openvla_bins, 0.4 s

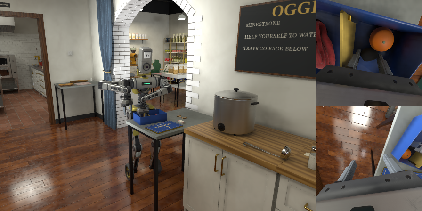R -278 63 2073, 0 97 25, 46 -22 86, 79. L -149 145 2270, 2 98 21, -89 11 -44, 47. Base. Camera 743, 0 -97 -25

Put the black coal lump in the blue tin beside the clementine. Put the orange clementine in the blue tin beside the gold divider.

129 128 128 128 207 149 184 126 100 120 128 126 127 144 128 128 128
